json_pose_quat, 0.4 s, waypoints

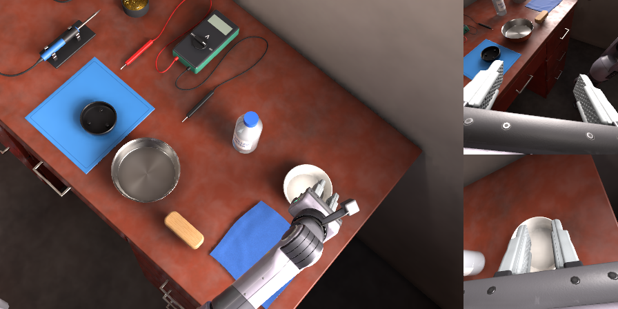R 358 -721 99, 64 -43 -64, -70 -67 -25, 29. L 425 88 255, -18 -87 -46, -92 31 -22, 94. Camera 40 -419 1238, 34 -9 -94, -6 -100 7
{"right": {"position": [0.358, -0.721, 0.099], "rotation": [0.058, 0.810, -0.401, 0.423], "gripper": 0.029}, "left": {"position": [0.425, 0.088, 0.255], "rotation": [0.359, 0.451, -0.725, 0.376], "gripper": 0.094}}

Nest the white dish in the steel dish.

{"right": {"position": [0.331, -0.730, 0.079], "rotation": [0.058, 0.810, -0.402, 0.423]}}
